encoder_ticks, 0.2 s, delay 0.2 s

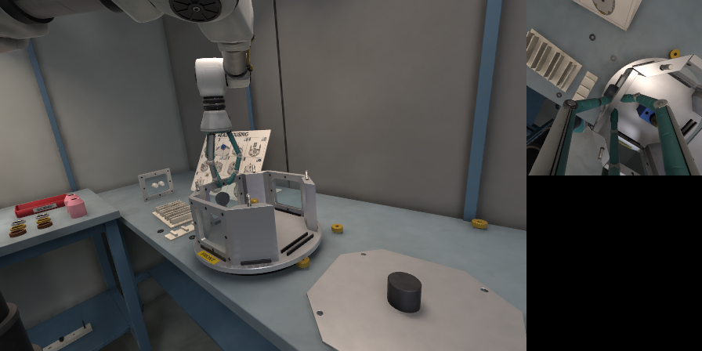R joints 79 90 -89 108 -91 76 -43, 393 -431 150, 5 7 -100, -48 -87 -8, 20, tips 0 -11 201, 15 10 200, -16 10 200. Torso joints 422. Base. Camera -237 -728 328, 94 25 -25, 23 -97 -10
2941,3069,1038,3274,1016,2913,1556,20,0,-11,201,15,10,200,-16,10,200,422,0,0,2048

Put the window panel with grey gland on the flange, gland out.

2958,3070,1061,3280,1027,2950,1560,26,0,-16,202,19,8,201,-19,8,200,422,0,0,2048
